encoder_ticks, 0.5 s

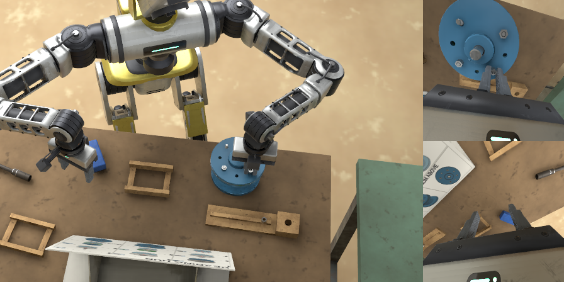R joints 87 68 -65 118 -80 110 -83, 362 -294 961, 0 0 -100, -72 -70 0, 65. L joints 84 39 -75 103 88 -102 -140, 438 153 899, 0 0 -100, 39 92 0, 12. Torso joints 313. Base. Camera 1249 -288 2466, -50 20 -84, 28 96 6
3034,2821,1311,3389,1134,3303,1104,65,3003,2493,1198,3220,3048,884,459,12,313,0,0,2048

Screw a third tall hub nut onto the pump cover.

3034,2821,1312,3389,1134,3303,1104,65,3002,2494,1199,3223,3048,885,445,27,313,0,0,2048
